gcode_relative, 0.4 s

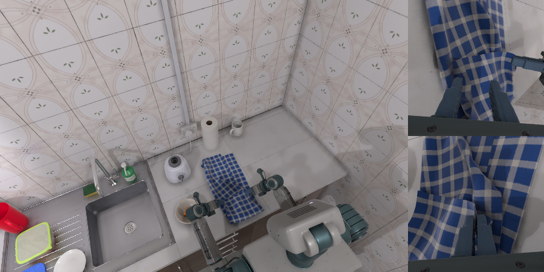R 498 -125 908, 36 55 -75, 24 -83 -50, 3. L 497 61 937, 18 -76 -62, -26 -64 72, 34. Camera -10 277 2236, 60 -20 -77, -41 -91 -8

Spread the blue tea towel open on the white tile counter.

T1 G91 G1 X0.0 Y-0.2 Z-0.3 A0.0 B0.0 C0.0 S2.0
T2 G91 G1 X29.1 Y-1.8 Z11.2 A2.7 B-9.3 C-9.2 S34.4
